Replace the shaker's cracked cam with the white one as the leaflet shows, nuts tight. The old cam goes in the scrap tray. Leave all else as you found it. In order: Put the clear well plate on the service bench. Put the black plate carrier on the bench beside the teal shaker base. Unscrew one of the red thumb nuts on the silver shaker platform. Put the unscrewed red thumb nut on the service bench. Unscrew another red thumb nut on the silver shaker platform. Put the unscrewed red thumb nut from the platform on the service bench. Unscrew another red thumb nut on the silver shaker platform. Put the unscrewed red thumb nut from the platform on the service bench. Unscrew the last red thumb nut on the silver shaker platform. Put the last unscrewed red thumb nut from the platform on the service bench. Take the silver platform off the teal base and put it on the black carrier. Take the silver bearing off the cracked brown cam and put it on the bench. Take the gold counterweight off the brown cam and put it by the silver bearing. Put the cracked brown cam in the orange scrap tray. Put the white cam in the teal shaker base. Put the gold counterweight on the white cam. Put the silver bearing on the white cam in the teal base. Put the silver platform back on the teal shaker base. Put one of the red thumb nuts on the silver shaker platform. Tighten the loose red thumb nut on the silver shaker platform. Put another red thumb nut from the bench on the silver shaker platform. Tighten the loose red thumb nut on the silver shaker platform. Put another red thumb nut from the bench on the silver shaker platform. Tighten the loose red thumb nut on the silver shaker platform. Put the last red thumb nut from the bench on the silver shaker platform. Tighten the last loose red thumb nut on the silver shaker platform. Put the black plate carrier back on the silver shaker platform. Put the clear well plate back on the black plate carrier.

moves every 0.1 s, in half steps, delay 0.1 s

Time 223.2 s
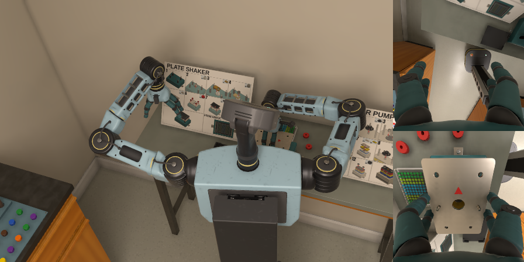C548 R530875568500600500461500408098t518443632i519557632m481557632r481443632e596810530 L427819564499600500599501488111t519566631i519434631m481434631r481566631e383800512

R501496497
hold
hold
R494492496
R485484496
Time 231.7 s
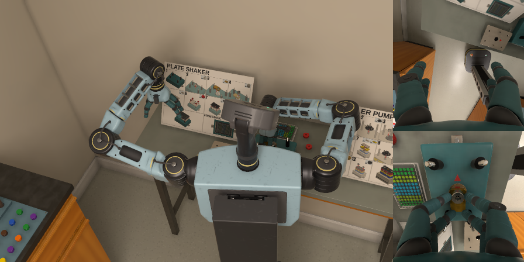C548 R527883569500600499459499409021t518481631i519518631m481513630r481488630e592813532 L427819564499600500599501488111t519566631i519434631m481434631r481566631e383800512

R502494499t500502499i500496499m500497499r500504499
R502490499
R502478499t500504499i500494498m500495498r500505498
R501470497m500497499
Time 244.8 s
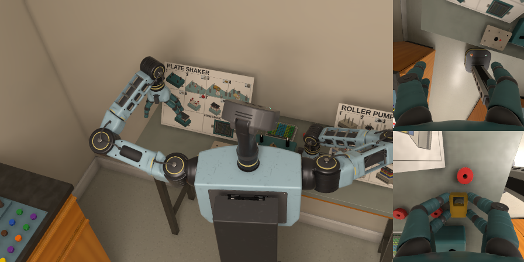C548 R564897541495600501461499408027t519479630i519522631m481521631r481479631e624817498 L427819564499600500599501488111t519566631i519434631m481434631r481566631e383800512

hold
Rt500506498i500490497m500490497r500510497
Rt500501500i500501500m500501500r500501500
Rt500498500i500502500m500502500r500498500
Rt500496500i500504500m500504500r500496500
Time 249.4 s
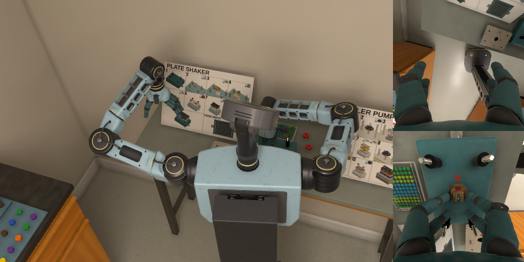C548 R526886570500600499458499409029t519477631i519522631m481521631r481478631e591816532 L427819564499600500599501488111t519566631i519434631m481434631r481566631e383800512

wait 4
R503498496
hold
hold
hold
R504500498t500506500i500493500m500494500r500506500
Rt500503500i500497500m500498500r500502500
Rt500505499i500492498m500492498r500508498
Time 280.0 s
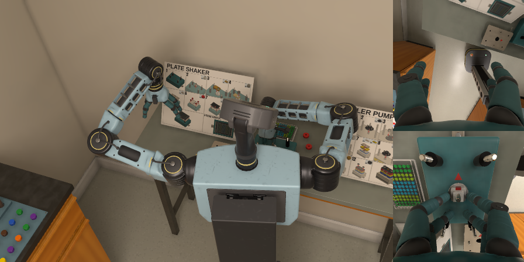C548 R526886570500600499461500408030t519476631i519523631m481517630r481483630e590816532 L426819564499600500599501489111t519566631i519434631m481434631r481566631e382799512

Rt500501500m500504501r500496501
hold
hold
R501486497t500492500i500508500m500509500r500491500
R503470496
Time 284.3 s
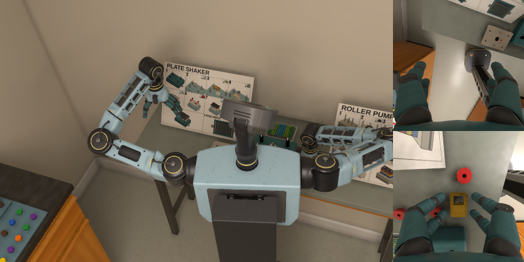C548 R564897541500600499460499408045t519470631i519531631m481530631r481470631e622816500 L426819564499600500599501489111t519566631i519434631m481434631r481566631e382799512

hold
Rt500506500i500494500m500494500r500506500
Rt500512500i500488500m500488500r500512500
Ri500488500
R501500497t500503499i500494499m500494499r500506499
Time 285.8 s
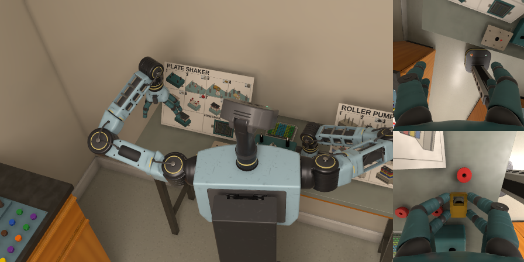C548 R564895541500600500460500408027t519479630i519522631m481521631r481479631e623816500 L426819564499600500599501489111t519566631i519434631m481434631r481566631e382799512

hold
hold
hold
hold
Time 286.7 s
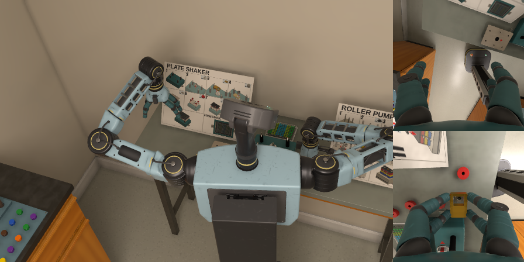C548 R564886541500600500460500408027t519479630i519522631m481521631r481479631e624813498 L426819564499600500599501489111t519566631i519434631m481434631r481566631e382799512

R458418529e480472545
R429448552e456480583
R407476569e434486607
R392494581500502500500
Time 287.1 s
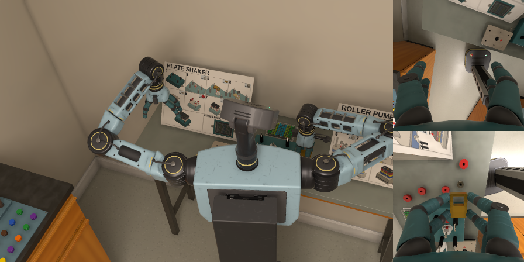C548 R556872547500600499460500408027t519479630i519522631m481521631r481479631e618808509 L426819564498600500599502489111t519566631i519434631m481434631r481566631e382799512

R389502584
R390506581
R395512577
R414524561
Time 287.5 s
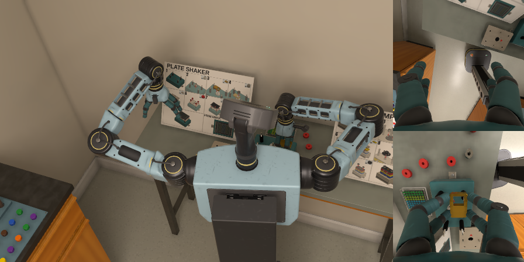C548 R540872560501600499459499409027t519479630i519522631m481521631r481479631e606808523 L426819564499600500599501489111t519566631i519434631m481434631r481566631e382799512

R438534545
R467542525
R487544511
R500536500
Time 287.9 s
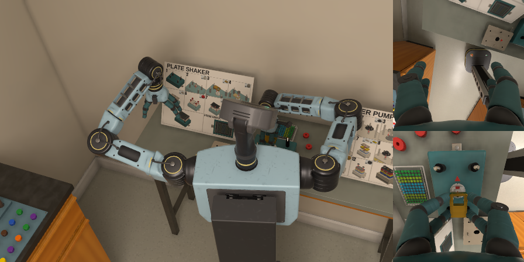C548 R527878570500600499459499409027t519479630i519522631m481521631r481479631e592813531 L425819564499600500599501489111t519566631i519434631m481434631r481566631e382799512

R503526496
hold
hold
hold
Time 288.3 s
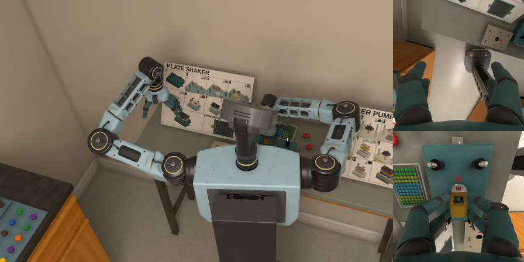C548 R527882570500600499459500409027t519479630i519522631m481521631r481479631e592814531 L426819564499600500599501489111t519566631i519434631m481434631r481566631e382799512

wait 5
R504498498
hold
hold
R503500496
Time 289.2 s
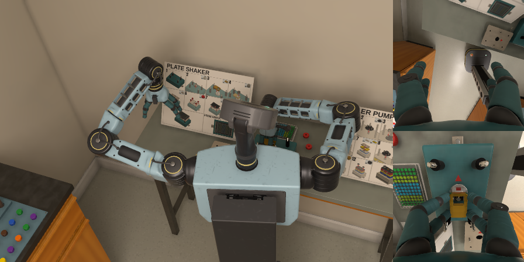C548 R527882570500600500459500409027t519479630i519522631m481521631r481479631e592814531 L426819564499600500599501489111t519566631i519434631m481434631r481566631e382799512

R503502496
R503504496
R505504497
R504506498t500510497i500482493m500481493
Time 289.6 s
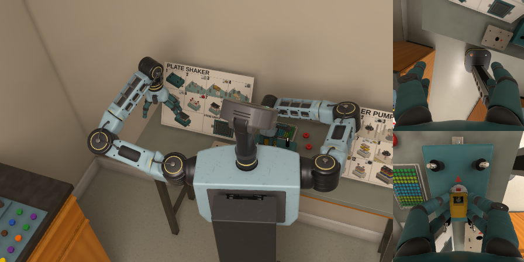C548 R528883570500600500459500409027t519479630i519522631m481521631r481479631e592815531 L426819564499600500599501489111t519566631i519434631m481434631r481566631e382799512

R504508498
R501508497
hold
R501504497
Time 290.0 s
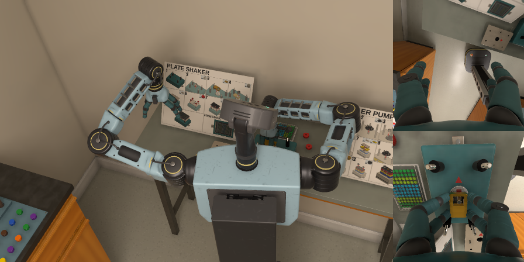C548 R528884570500600500459500409027t519479630i519521630m481521631r481479631e592815531 L426819564499600500599501489111t519566631i519434631m481434631r481566631e382799512

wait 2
R501500497
R501496497
R501492497
R501488497
R503488496
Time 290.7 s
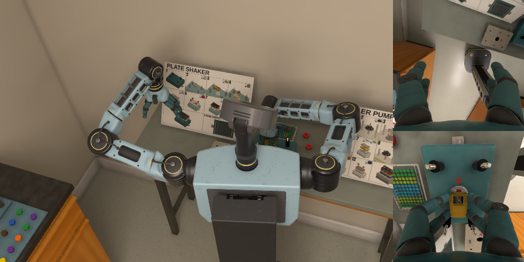C548 R528883570500600499459500409027t519479630i519521630m481521631r481479631e592815531 L426819564499600500599501489111t519566631i519434631m481434631r481566631e382799512

R503492496
hold
hold
hold
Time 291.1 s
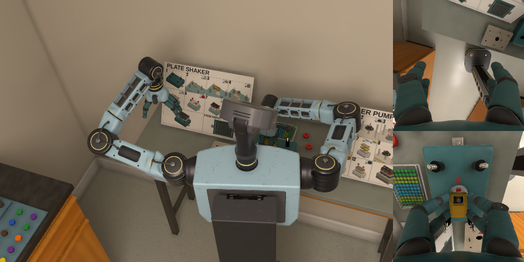C548 R528882570500600500459500409027t519479630i519521630m481521631r481479631e592814531 L426819564499600500599501489111t519566631i519434631m481434631r481566631e382799512

R501500497
R501502497
R501504497
R501506497
R501508497
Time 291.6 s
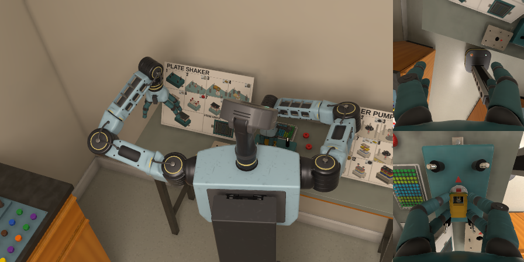C548 R528883570500600500459500409027t519479630i519521630m481521631r481479631e592815531 L426819564499600500599501489111t519566631i519434631m481434631r481566631e382799512

R501508497
R501506497
R503506496
hold
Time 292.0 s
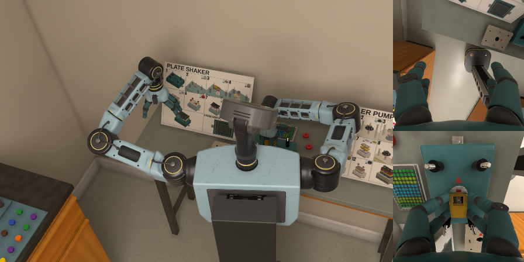C548 R528884570500600500459500409027t519479630i519521630m481521631r481479631e592815531 L426819564499600500599501489111t519566631i519434631m481434631r481566631e382799512

hold
R501500497
R503496496
R503492496
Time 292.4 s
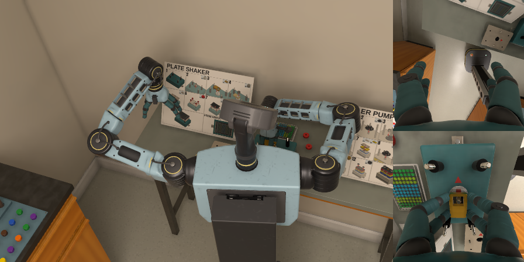C548 R528884570500600499459500409027t519478630i519521630m481521630r481478631e592815531 L426819564499600500599501489111t519566631i519434631m481434631r481566631e382799512

R503490496
R501490497
hold
hold
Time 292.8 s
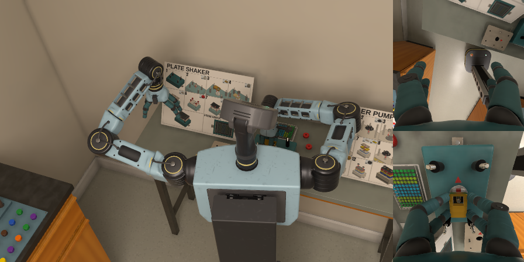C548 R528883569500600500459500409027t519478630i519521630m481521630r481478631e593815531 L426819564499600500599501489111t519566631i519434631m481434631r481566631e382799512

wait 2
R504500498
R504504498
R503506496501502502500
R501508497
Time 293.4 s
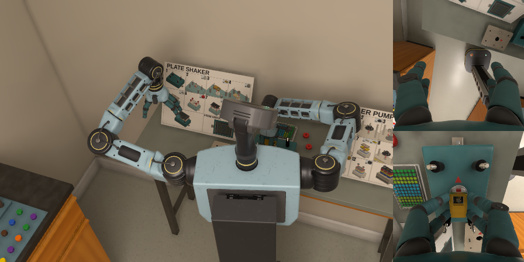C548 R528883570500600500459500409027t519478630i519521630m481521630r481478631e593815531 L426819564499600500599501489111t519566631i519434631m481434631r481566631e382799512

R501506497
R501506497500500500500
hold
R502506499
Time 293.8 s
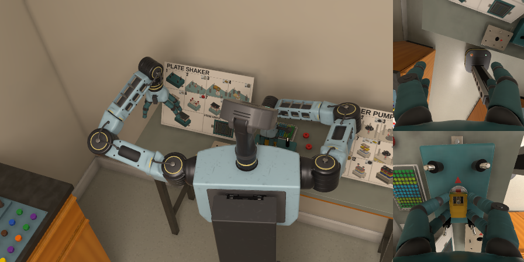C548 R528884569500600500459500409027t519479630i519521630m481521630r481478631e592815531 L426819564499600500599501489111t519566631i519434631m481434631r481566631e382799512

hold
hold
R501500497
R501496497
R501492497
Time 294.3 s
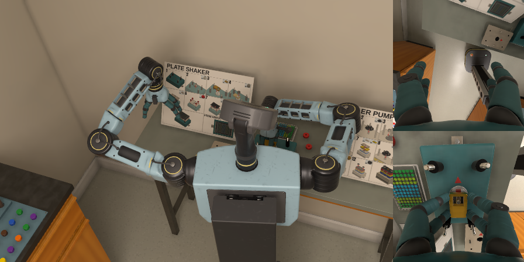C548 R528884569500600500459500409027t519479630i519521630m481521630r481478631e592815531 L426819564499600500599501489111t519566631i519434631m481434631r481566631e382799512

R501490497
hold
R503494496
hold
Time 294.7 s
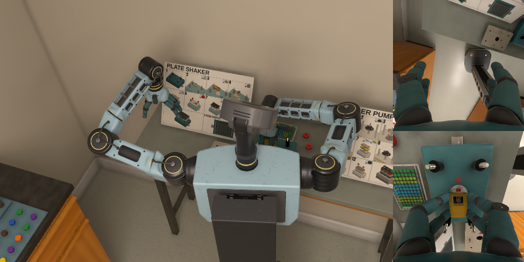C548 R528883569500600500459499409027t519479630i519521630m481521630r481478631e593815531 L426819564499600500599501489111t519566631i519434631m481434631r481566631e382799512

hold
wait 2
R501500497
R501502497
R502506499t500510498i500483495r500519493
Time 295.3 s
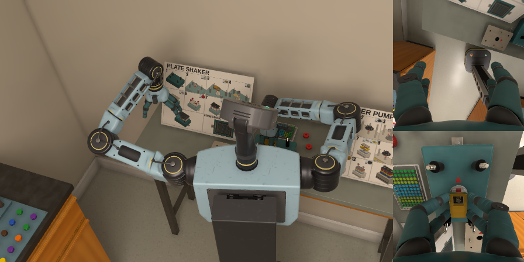C548 R528883569500600500459499409027t519479630i519521630m481521630r481478631e593815531 L426819564499600500599501489111t519566631i519434631m481434631r481566631e382799512

R502506499
R502508499
R501506497
hold
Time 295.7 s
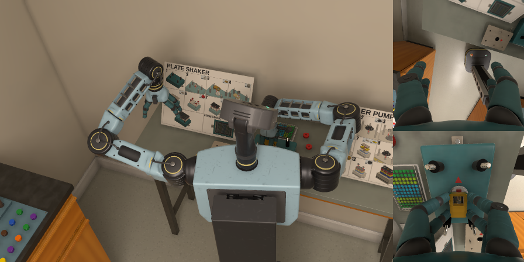C548 R528884570500600500459499409027t519478631i519521631m481521630r481478631e592815531 L426819564499600500599501489111t519566631i519434631m481434631r481566631e382799512

R501506497
hold
hold
R501500497
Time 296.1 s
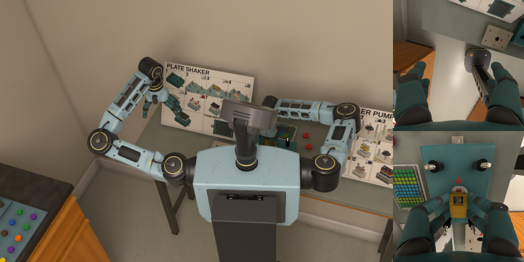C548 R528884570500600500459499409027t519478631i519521631m481521630r481478631e592815531 L426819564499600500599501489111t519566631i519434631m481434631r481566631e382799512

R501496497
R501492497
R501490497
hold
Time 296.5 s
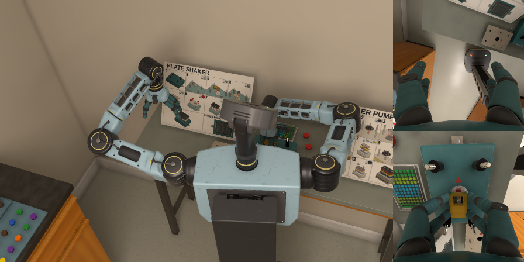C548 R528884570500600499459499409027t519478631i519521631m481521630r481478631e592815531 L426819564499600500599501489111t519566631i519434631m481434631r481566631e382799512

hold
R503496496
hold
hold
hold
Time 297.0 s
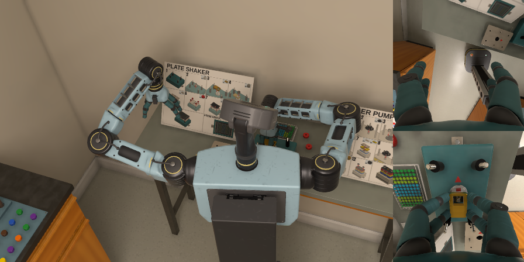C548 R528883570500600500459499409027t519478631i519521631m481521630r481478631e593815531 L426819564499600500599501489111t519566631i519434631m481434631r481566631e382799512

R501500497
R503502496
R503504496500502500500
R503506496
R501506497
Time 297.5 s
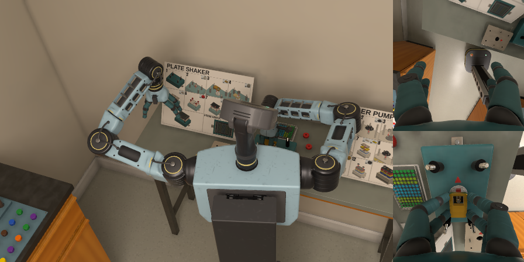C548 R528883569500600499458499409027t519478631i519521631m481521630r481478631e593815531 L426819564499600500599501489111t519566631i519434631m481434631r481566631e382799512

R501508497
hold
R501506497
hold
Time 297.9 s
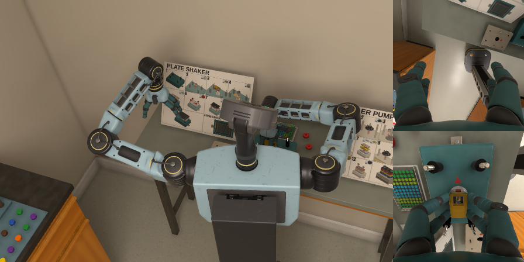C548 R528884569500600500458500409027t519478631i519521631m481521630r481478631e592815531 L426819564499600500599501489111t519566631i519434631m481434631r481566631e382799512

R502506499
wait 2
R501502497
R501498497
R501494497
R501490497
